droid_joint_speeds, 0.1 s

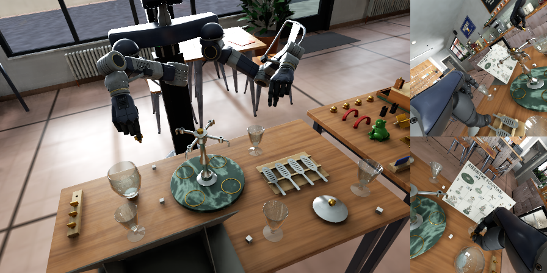R joints -33 93 62 83 -62 -93 -44, 589 -229 298, 0 0 -100, 100 2 0, 0, tips 16 41 124, 17 56 126, 7 45 63, -10 43 56, -22 42 51. L joints 57 63 -41 83 91 -74 -36, 578 272 280, 36 -35 -86, -61 61 -50, 48, tips 15 -4 124, 15 -89 125, 6 -43 74, -10 -40 66, -21 -39 59. Torso joints 457. Base. Camera 1288 -164 765, -78 18 -61, 30 95 -10

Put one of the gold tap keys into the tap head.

[-0.27, -0.05, -0.15, -0.27, -0.06, 0.11, 0.54, 1.00, 0.000, 0.000, 0.000, 0.000, 0.000, 0.000, 0.000, 0.000, 0.000, 0.000, 0.000, 0.000, 0.000, 0.000, 0.000, -0.01, 0.01, 0.00, -0.01, 0.00, 0.00, 0.01, 0.51, 0.000, 0.000, 0.000, 0.000, 0.000, 0.000, 0.000, 0.000, 0.000, 0.000, 0.000, 0.000, 0.000, 0.000, 0.000, -0.004, 0.000, 0.000, 0.00]
